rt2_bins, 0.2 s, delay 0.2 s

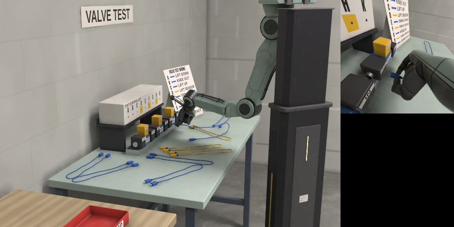R 649 230 44, 31 31 -90, 71 -70 0, 1, tips 22 41 129, 24 68 132, 8 54 75, -14 52 67. Base. Camera -1643 1250 748, 89 -38 -24, -39 -92 -1

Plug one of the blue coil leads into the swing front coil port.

0 133 131 129 127 126 121 255 128 128 128 128 128 128 128 128 128 128 128 128 128 128 128
